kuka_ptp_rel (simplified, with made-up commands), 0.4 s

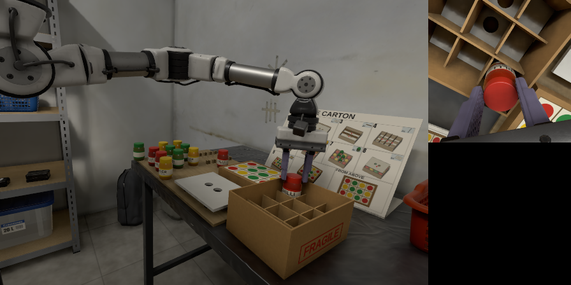R joints -15 99 100 81 79 82 72, 775 -251 109, -1 0 -100, -69 73 0, 40. Torso joints 598. Base. Camera 300 -546 302, 58 79 -22, 81 -58 6

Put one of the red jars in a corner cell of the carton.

PTP_REL {A1 0.11, A2 -0.35, A3 0.29, A4 -0.07, A5 0.29, A6 -0.34, A7 -0.04}
GRIP(30.3)
